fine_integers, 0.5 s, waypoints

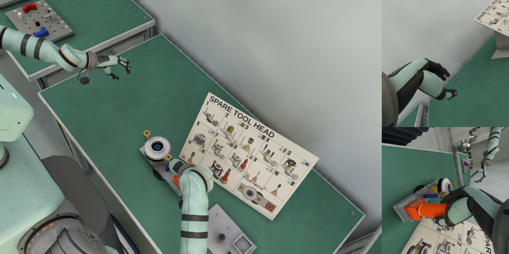R 421 -137 158, 45 5 -89, -13 99 -1, 33, tips 13 15 105, 20 60 106, 5 61 106. L 478 288 211, 40 -20 -89, -88 19 -43, 34, tips 13 -16 105, 20 -62 106, 5 -62 105. Base. Camera 88 -429 1080, 42 36 -83, 75 -65 10
42064,-13713,15833,-1790,26694,352,3253,1305,1535,10498,2032,6038,10592,483,6057,10556,47800,28827,21149,-17866,22608,-6141,3399,1296,-1574,10472,2005,-6242,10558,502,-6223,10547,0,0,0

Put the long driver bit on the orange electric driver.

39218,-14104,21556,-1790,26694,354,4832,1299,881,10492,2032,6895,10542,483,6914,10507,47809,28844,21146,-17865,22607,-6135,3358,1306,-1565,10472,2003,-6245,10556,501,-6226,10543,5,7,1
